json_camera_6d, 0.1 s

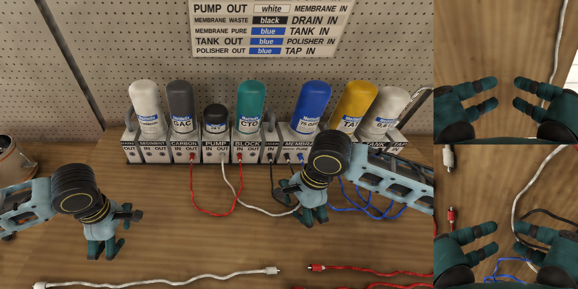R 211 169 535, -1 70 71, -30 -68 67, 21, tips 19 -19 109, 19 19 109, -19 19 109, -19 -19 109. L -248 234 512, 1 71 70, -1 70 -71, 21, tips 19 18 109, 19 -19 109, -19 -19 109, -19 18 109. Base. Head 0 45. Camera 567, 0 -71 -71
{"right": {"position": [0.211, 0.169, 0.535], "rotation": [-0.955, 0.207, -0.210, -0.295, -0.684, 0.667], "gripper": 0.021, "thumb": [0.019, -0.019, 0.109], "index": [0.019, 0.019, 0.109], "middle": [-0.019, 0.019, 0.109], "ring": [-0.019, -0.019, 0.109]}, "left": {"position": [-0.248, 0.234, 0.512], "rotation": [1.000, 0.001, -0.013, -0.010, 0.703, -0.711], "gripper": 0.021, "thumb": [0.019, 0.018, 0.109], "index": [0.019, -0.019, 0.109], "middle": [-0.019, -0.019, 0.109], "ring": [-0.019, 0.018, 0.109]}, "base": [0.000, 0.000, 0.000], "head": [-0.001, 0.785]}

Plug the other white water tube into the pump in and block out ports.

{"right": {"position": [0.236, 0.205, 0.532], "rotation": [-0.991, 0.091, -0.098, -0.133, -0.703, 0.699], "gripper": 0.021, "thumb": [0.019, -0.019, 0.109], "index": [0.019, 0.018, 0.109], "middle": [-0.019, 0.019, 0.109], "ring": [-0.019, -0.018, 0.109]}, "left": {"position": [-0.248, 0.233, 0.512], "rotation": [1.000, 0.001, -0.013, -0.010, 0.704, -0.710], "gripper": 0.021, "thumb": [0.019, 0.018, 0.109], "index": [0.019, -0.019, 0.109], "middle": [-0.019, -0.018, 0.110], "ring": [-0.019, 0.018, 0.110]}, "base": [0.000, 0.000, 0.000], "head": [0.000, 0.782]}
